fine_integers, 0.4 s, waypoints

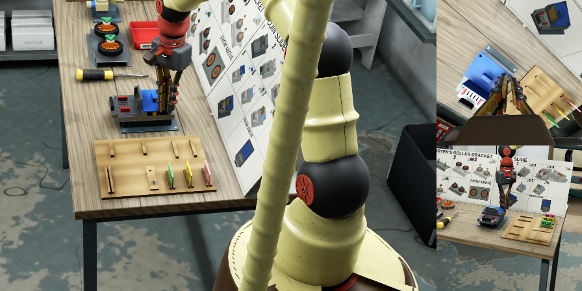R 673 -69 80, 0 0 -100, -92 -39 0, 8. Base. Camera -655 734 1113, 65 -48 -60, -53 -84 10
67314,-6946,7985,-26196,17314,-47,758,0,0,0

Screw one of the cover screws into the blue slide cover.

67488,-6919,7865,-23277,21068,-35,654,0,-2,-1
